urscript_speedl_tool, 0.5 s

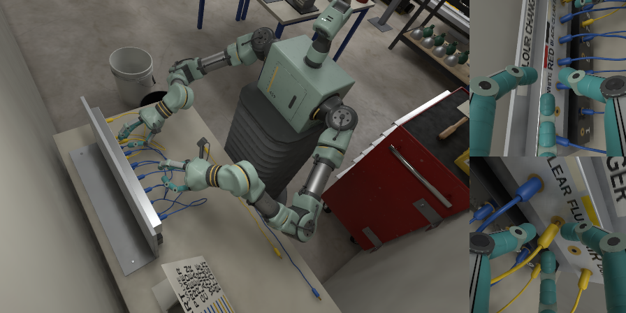R -214 829 565, -71 51 -48, -70 -44 56, 31, tips 0 -23 147, 21 12 147, -20 12 147. L -55 723 395, -82 50 27, 47 32 83, 27, tips 0 22 146, 19 -10 147, -18 -11 146. Base. Camera 1018, 17 83 54, 98 -20 0

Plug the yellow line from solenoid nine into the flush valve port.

speedl(in_tool([-0.009, -0.006, -0.010, -0.17, 0.25, -0.02]), a=5) # right
rq_move(200) # right
set_thumb([0.000, 0.000, 0.000]) # right
set_index([0.000, 0.000, 0.000]) # right
set_middle([0.000, 0.000, 0.000]) # right
speedl(in_tool([0.000, 0.000, 0.000, 0.00, 0.00, 0.00]), a=5) # left
rq_move(207) # left
set_thumb([0.000, 0.000, 0.000]) # left
set_index([0.000, 0.000, 0.000]) # left
set_middle([0.000, 0.000, 0.000]) # left
set_base([0.000, 0.000, 0.000])
